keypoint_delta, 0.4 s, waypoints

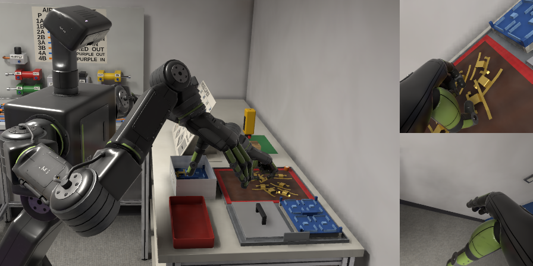R 56 390 867, 0 100 0, 97 0 -24, 96, tips 15 -12 123, 21 106 124, 4 106 125, -13 107 122, -28 104 102. L 272 715 1555, 16 99 0, -99 16 -4, 14, tips 18 -26 106, 18 -68 108, 6 -43 74, -10 -40 66, -22 -39 59. Base. Camera 754, 2 33 94, 100 -5 0

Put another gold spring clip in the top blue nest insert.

R500500500t500500500 L503529502503500498494502497m500500500r500500500l500500500 B500500500
